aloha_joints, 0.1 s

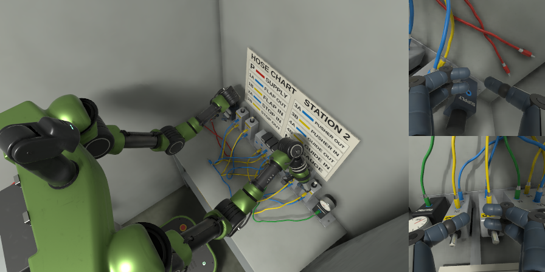R joints -10 36 71 -42 -106 -91, 685 -187 175, 9 0 -100, 0 100 0, 18, tips 0 -18 130, 12 16 131, -12 17 131. L joints 5 33 67 -39 -111 -72, 645 332 116, 8 2 -100, -53 85 -3, 19, tips 0 19 130, 12 -17 131, -12 -18 131. Torso joints 688. Base. Camera 212 -380 1277, 22 48 -85, 83 -54 -10
[0.080, 0.584, 1.169, -0.673, -1.945, -1.257, 0.15, 0.000, 0.019, 0.130, 0.012, -0.017, 0.131, -0.012, -0.018, 0.131, -0.177, 0.636, 1.248, -0.737, -1.853, -1.586, 0.14, 0.000, -0.018, 0.130, 0.012, 0.016, 0.131, -0.012, 0.017, 0.131, 0.688, 0.000, 0.000, 0.000]

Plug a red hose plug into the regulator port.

[0.127, 0.540, 1.224, -0.609, -1.975, -1.115, 0.16, 0.000, 0.019, 0.130, 0.012, -0.018, 0.131, -0.012, -0.017, 0.131, -0.178, 0.636, 1.249, -0.737, -1.853, -1.587, 0.14, 0.000, -0.019, 0.130, 0.012, 0.017, 0.131, -0.012, 0.016, 0.130, 0.687, 0.000, 0.000, 0.000]
